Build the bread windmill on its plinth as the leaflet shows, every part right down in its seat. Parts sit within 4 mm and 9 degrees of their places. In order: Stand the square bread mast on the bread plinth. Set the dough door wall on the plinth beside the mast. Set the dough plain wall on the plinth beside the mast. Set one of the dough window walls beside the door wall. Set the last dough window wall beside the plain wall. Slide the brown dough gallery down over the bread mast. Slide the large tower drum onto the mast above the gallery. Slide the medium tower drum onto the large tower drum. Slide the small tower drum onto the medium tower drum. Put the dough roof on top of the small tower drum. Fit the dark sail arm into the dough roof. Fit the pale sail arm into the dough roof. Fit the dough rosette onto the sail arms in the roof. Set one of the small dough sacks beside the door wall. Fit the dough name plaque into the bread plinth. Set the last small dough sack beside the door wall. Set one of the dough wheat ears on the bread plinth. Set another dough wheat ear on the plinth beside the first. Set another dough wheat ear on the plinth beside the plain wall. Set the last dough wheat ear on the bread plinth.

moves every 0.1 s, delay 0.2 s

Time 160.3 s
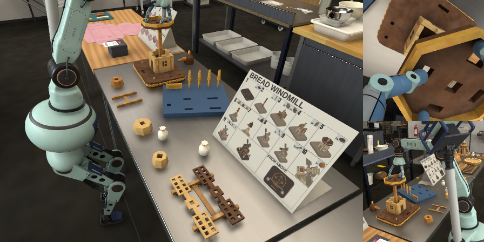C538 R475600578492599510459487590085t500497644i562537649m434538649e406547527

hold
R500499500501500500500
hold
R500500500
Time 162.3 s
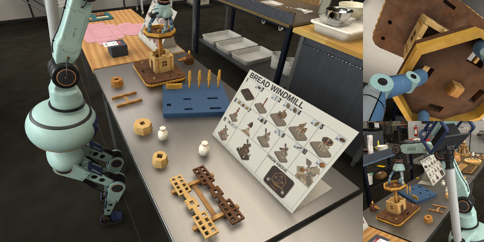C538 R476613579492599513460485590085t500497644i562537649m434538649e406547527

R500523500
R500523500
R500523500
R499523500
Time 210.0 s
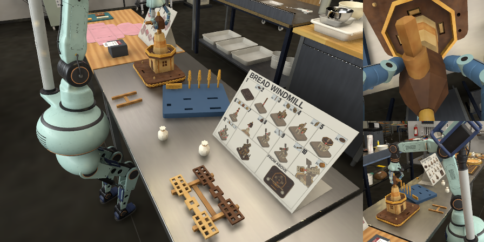C538 R471603591511599508536489593053t500467646i531517647m470517646e398541529

R499503500
R499503500
R500502500
R500502500
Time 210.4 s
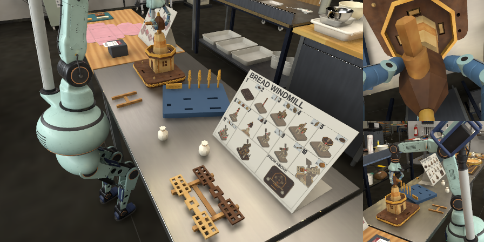C538 R471604591511599509536488592053t500467646i531517647m470517646e398540529

R500503500
R500502500500499500500
R500501500
hold
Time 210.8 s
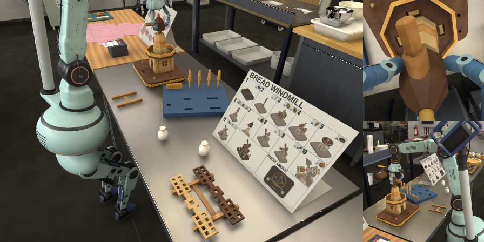C538 R471606591511599509536488592053t500467646i531517647m470517646e398540529

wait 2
R500500500t500503500i495498499m503498500
Rt500502500i496499499m503499500
Ri497499499m502499500
hold
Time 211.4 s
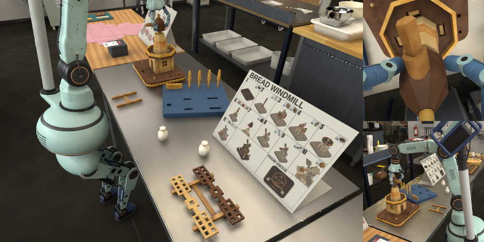C538 R471606591511599509535488593053t500467646i531517647m470517646e398540529

Rt500501499i498499499
R500501500
Rm502499499
R500501500t500501500
R500502500
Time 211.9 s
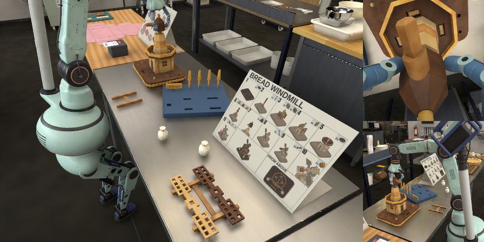C538 R471606591511599509535488593053t500466646i531518646m470518647e398540529

R500503500
R500505500
R500507500i499499500
R500507500m501499500
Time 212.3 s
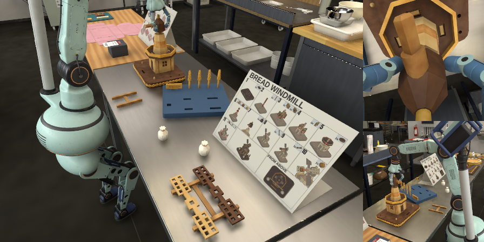C538 R471607591511599509535488593054t500466647i530518646m470518646e398540529

R500506501
R500504501
R500504500
hold
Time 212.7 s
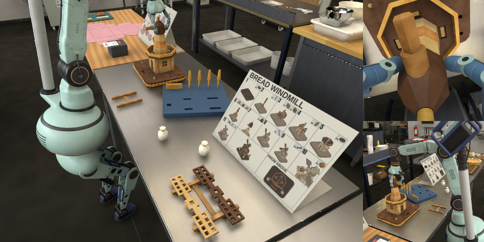C538 R471610591511599509535488593055t500465647i531518646m469518647e398541529

hold
hold
Rt500501500i499499500m501499500
R500499500t500499500i500501500m500499500
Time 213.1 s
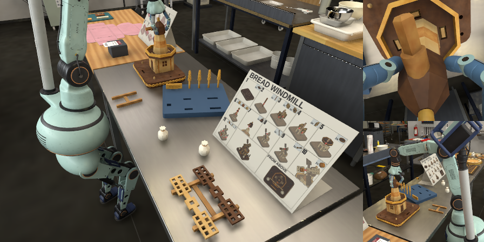C538 R471611591511599509535488593055t500465647i531518646m469518647e398541529

R500497500t500498500i502501500m498501500
R500495500t500496500i504502500m496502500
R500486500t500491500i507504500m493504500
R500476499500501500500i505503500
R500464494500502501500t500495500
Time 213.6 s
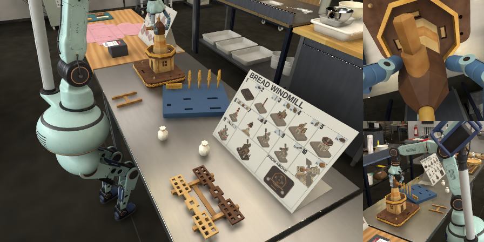C538 R471609591511599509535488593059t500463647i533519647m467519647e398541529

R500458487500503501500i501500500
R502460471500506501500
R505467456500508502500
R508481445500509503500
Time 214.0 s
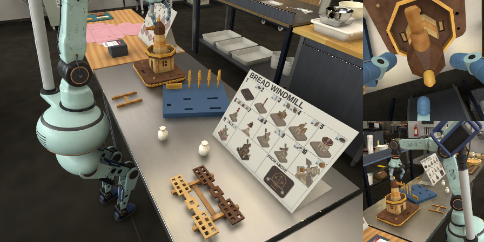C538 R471595588510599509538488592072t500456647i537522647m462522647e397540528

R510496440499509502500
R511507440499508502500
R512513440499508502500
R512517441498508502500
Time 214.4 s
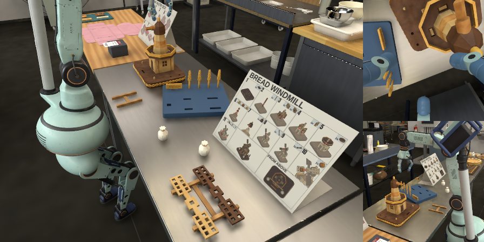C538 R474586566508599508550489586072t500456647i538522647m462522647e392538523

R512521442498507501500
R512523442499507501500
R512525442499507501500
R513527442498507501500
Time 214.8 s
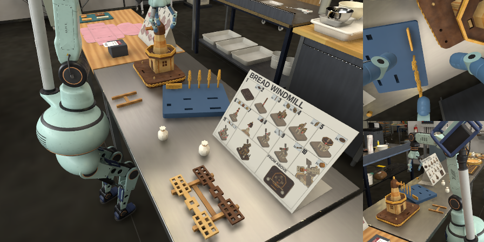C538 R479593540507600507559490580072t500456647i538522647m462522647e390538522

R512527444498507501500
R512529444499506501500
R512529444499506501500
R513529445498506501500
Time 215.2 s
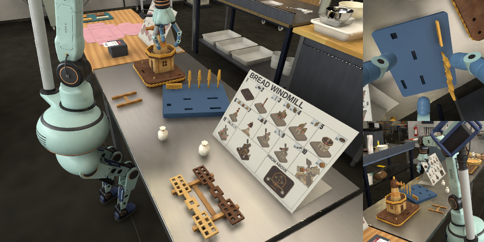C538 R484603515505600506567492573072t500456647i538522647m462522647e395539522

R512530446498506501500
R512531445498506501500
R512531445499506501500
R513531446499506501500
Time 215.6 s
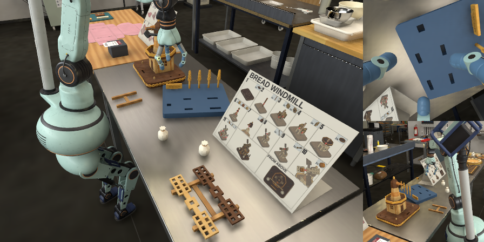C538 R489616491504600505574494567072t500456647i538522647m462522647e406541517

R513532445498506501500
R513531445498506501500
R512531445499506501500
R512531445499506500500
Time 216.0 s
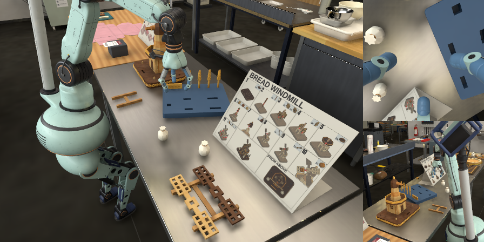C538 R494629467502600504580496560072t500456647i538522647m462522647e419546506

R513530445498506500500
R512527447498506501500
R512523450498506501500
R511514457498505500500
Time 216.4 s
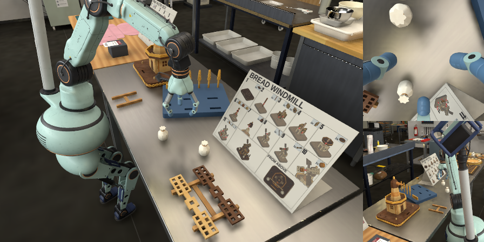C538 R500641444501600503585497553072t500456647i538522647m462522647e432555491

R509507465499505500500
R504503480
R501502493
hold
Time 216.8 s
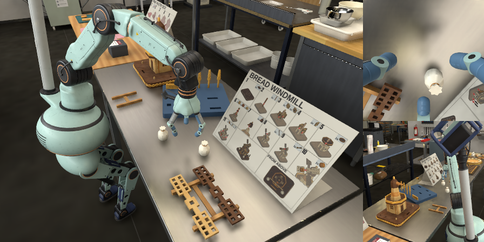C538 R504647425500600502589499546072t500456647i538522647m462522647e439567478

hold
B499499500
B498495500
B496489500
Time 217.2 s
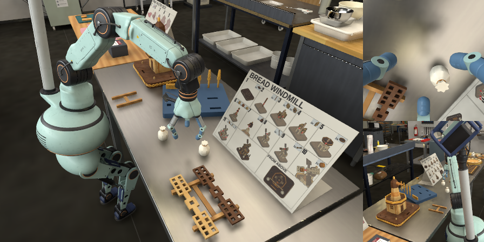C538 R504648423500600502589499545072t500456647i538522647m462522647e440568477

B494483500
B492479500
B490475500
B489471500
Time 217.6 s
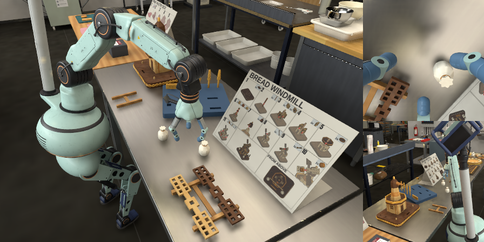C538 R506648419500600501589499545072t500456647i538522647m462522647e442567473

B488468500
B487466500
B486464500
B486464500
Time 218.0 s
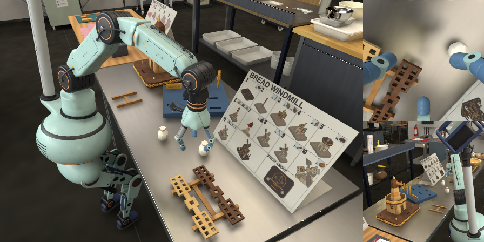C538 R512648407500600502589499545072t500456647i538522647m462522647e447567461

B487465500
B487467500
B488469500
B489472501
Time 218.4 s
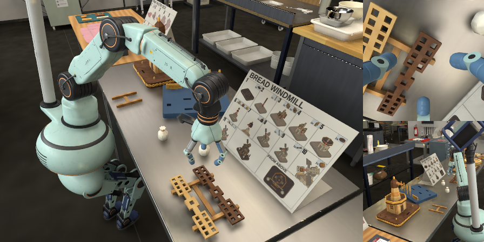C538 R518648391500600502589499545072t500456647i538522647m462522647e454567446

B491477501
B493481500
B495486500
B497492500
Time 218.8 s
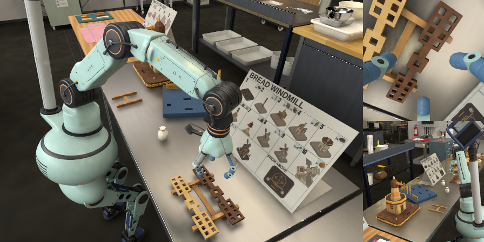C538 R524648379500600502589499546072t500456647i538522647m462522647e459567433

hold
hold
R500499501
hold
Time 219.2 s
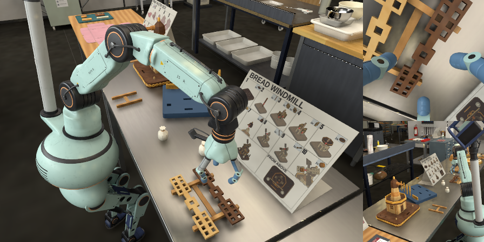C538 R526648375500600502589499546072t500456647i538522647m462522647e461567429

hold
hold
hold
R501511500t500502500i499499500m502499500
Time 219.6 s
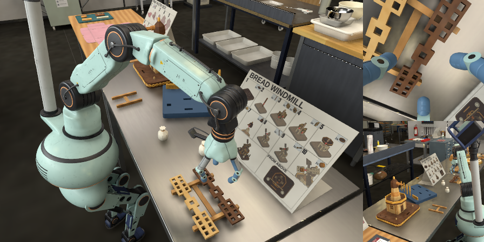C538 R526648375500600502589499546072t500456647i538522647m462522647e461568430

R503523499t500505499i494497499m506496499
R504527498t500501500i499500500m501499500
R503525498
R502521499t500499500m498501500
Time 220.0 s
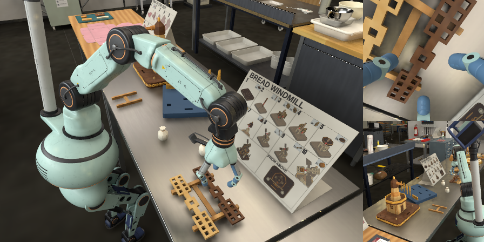C538 R527654375500600502589499546065t500459646i535520646m465520647e462569429

R502516499i501500500
R501509500
R500504500
hold
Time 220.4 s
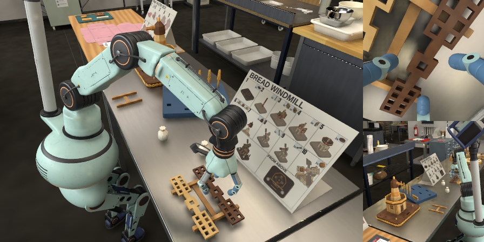C538 R528662375500600502589499546068t500458646i536521647m463521647e465573427

hold
R500505500499499500500t500505500i496498500m504498500
R500510500
R500511500t500505500i496498500m504498500
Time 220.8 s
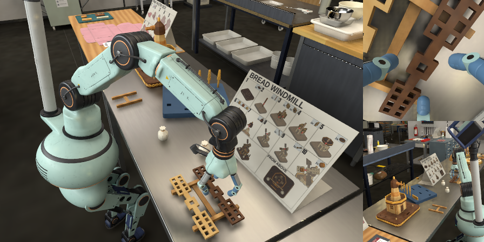C538 R528663375500600501589499546068t500458646i536521646m463521647e465573427

R500509499t500505500i496498500m504497500
R500507500t500505500i496497500m504497500
R500505500t500505500i496497500m504497500
Rt500505500i496497500m504498500
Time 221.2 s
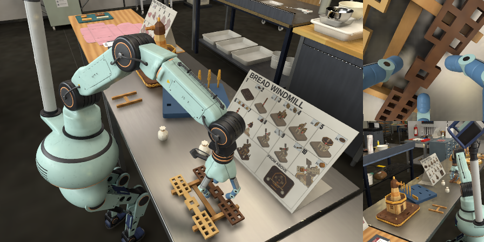C538 R527668375500600501589500546056t500465646i531518647m468518647e466574427

Rt500505500i496498500m504498500
Rt500505500i496498500m504498500
Rt500505500i496498500m504498500
Rt500505500i496498500m504498500
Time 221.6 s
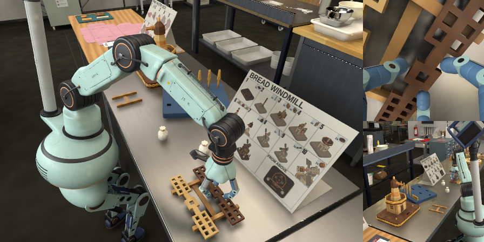C538 R527669375500600501589500546044t500471646i527515646m473516647e466574427

Rt500505500i496498500m504498500
Rt500499500i499499500m501499500
Rt500503498i496497498m504497498
Ri495497498m505497498
Rt500505498
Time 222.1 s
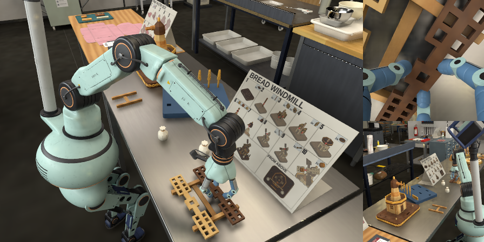C538 R527668375500600501589500546037t500475647i524514647m476514647e466574427

Rt500504499
hold
R500498500
R500495500
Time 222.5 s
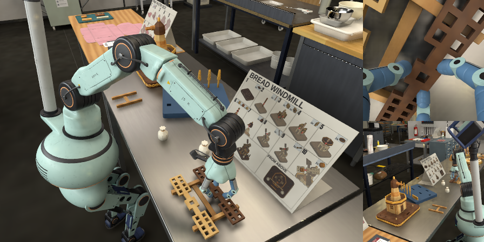C538 R527669375500600501589500546036t500476646i523513646m477513646e466574427

R500491500
R500488500
R500486500
R500487500
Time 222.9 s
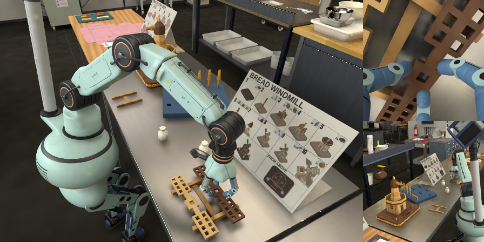C538 R527667375500600501589500546036t500476646i523513646m477514646e466574427

R500492500
hold
hold
hold
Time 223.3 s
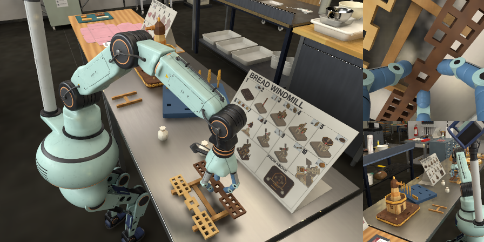C538 R528662375500600501589500546036t500476646i523513646m477514646e465572428

R493492512497493508500
R486483525493485516500
R481479538491484517500
R477480547491485515500
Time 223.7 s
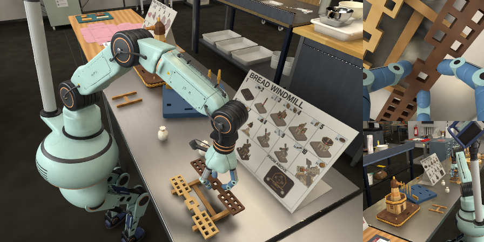C538 R525659378492600497585508553036t500476646i523514646m477514646e465571429

R474481552490485513500
R473481555489485512500
R473481556489485510500
R473482556489486508500
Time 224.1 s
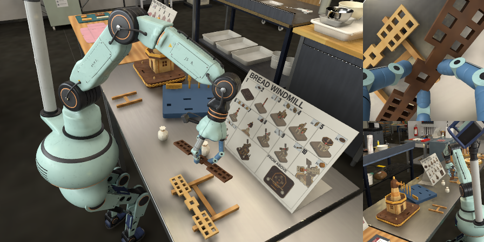C538 R514651398475594479566533568036t500476646i523514646m477514646e461561447

R472482557488485507500
R472483557488485506500
R473483556488486504500
R473483557488485503500
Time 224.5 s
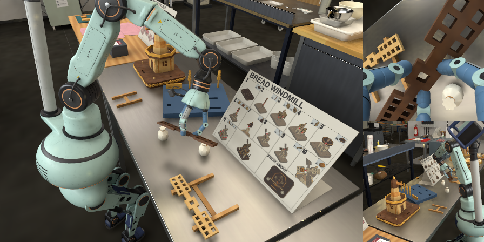C538 R503643422472586457546552573036t500476646i523514646m477514646e448550466

R472484557489484502500
R473485555489485500500i495496498
R473485554489485499500
R474486552490485498500
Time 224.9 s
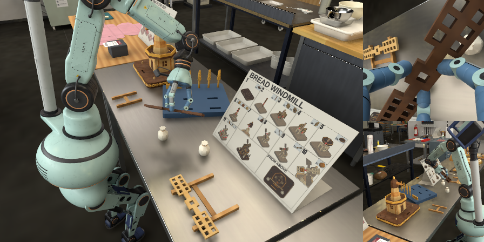C538 R491636446482575436527566570036t500476646i523514646m477514646e431543477

R475487550491485498500
R475488550491485497500
R476488549492485495500
R477488548493485495500
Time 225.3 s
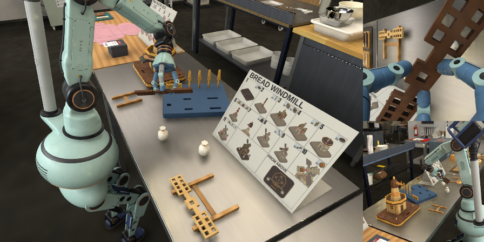C538 R480629468502564423513576564036t500476646i523513646m477514646e419540479

R475488549493484494500
R475488550494483493500
R475488551495482492500
R475487552495481491500
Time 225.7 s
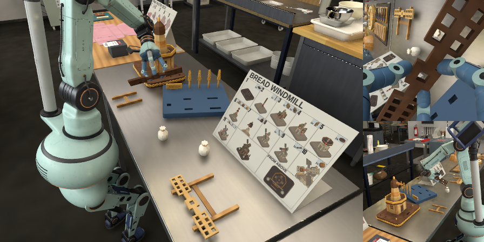C538 R471624489527554420506582557036t500476646i523513646m477514646e415539480

R474487555496479490500
R474488555497478490500
R474488554498478489500
R474488555500476488500
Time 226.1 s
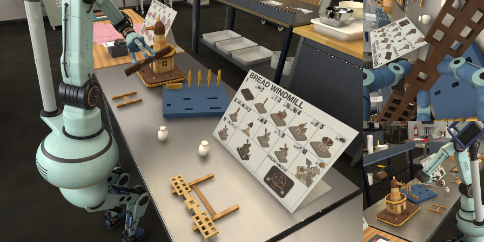C538 R461618512557543430501585552036t500476646i523513646m477514646e414540485

R475489556502475487500
R477489555503474487500
R478490556505472488500
R479491556507471488500
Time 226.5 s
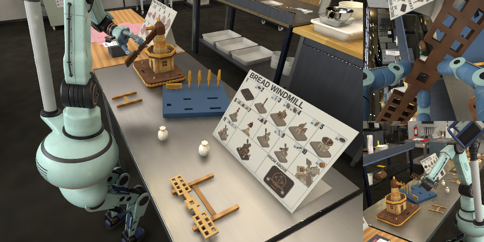C538 R451612537584530455498585553036t500476646i523513646m477514646e410542494

R482492553509470488500
R485494551511469489500
R489498545511470491500
R495500537511472492500
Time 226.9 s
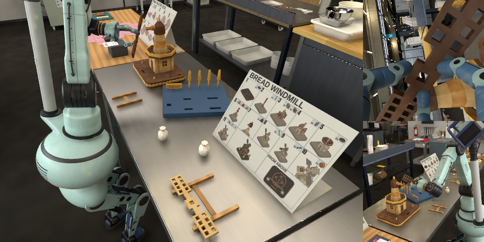C538 R444608562599516498488580559036t500476646i523513646m477514646e405544499

R503502528509477494500
R508503518506484497500
R507503509503491499500
hold
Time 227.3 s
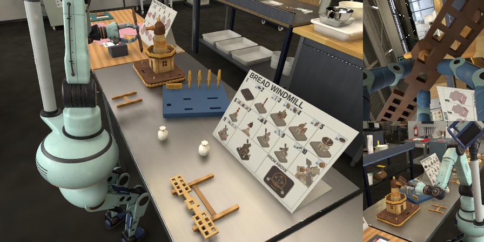C538 R443608577594504534474573563036t500476646i523513646m477514646e405544499

Ri495497498m504496498
hold
R502500501
R510500505
